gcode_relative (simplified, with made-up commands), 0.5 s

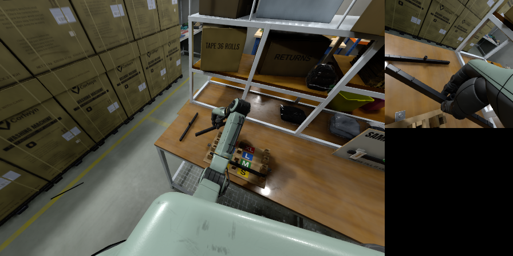R 54 -668 121, -1 -1 -100, 60 -80 0, 6, tips 18 41 149, 31 65 151, 8 67 150, -13 51 68. Base. Head -75 48. Camera 51 -77 725, 18 -65 -74, -96 -26 0

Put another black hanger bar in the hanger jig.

G91 G1 X-62.8 Y9.3 Z9.0 A-0.2 B0.5 C-19.9 S0.0
